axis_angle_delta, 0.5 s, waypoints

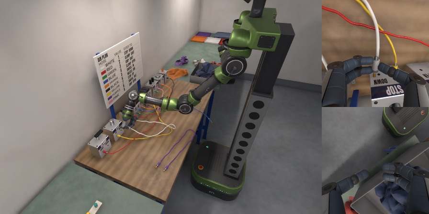R 155 -622 103, -14 10 -98, 57 82 0, 27, tips 0 -22 129, 12 21 131, -12 21 130. L 646 465 75, 1 13 -99, 10 99 13, 7, tips 0 13 128, 12 -12 130, -12 -12 130. Base. Camera 49 1179 969, 34 -71 -62, -91 -41 -3

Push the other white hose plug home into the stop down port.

right position: 0.0 0.0 0.0; gripper: 2.7; thumb: 0.0 0.0 0.0; index: 0.0 0.0 0.0; middle: 0.0 0.0 0.0
left position: 1.5 1.7 -3.2; rotation: 0.03 -0.10 0.99 2.9; gripper: 0.0; thumb: 0.0 -1.1 -0.6; index: 0.0 1.0 -0.6; middle: 0.0 1.0 -0.5
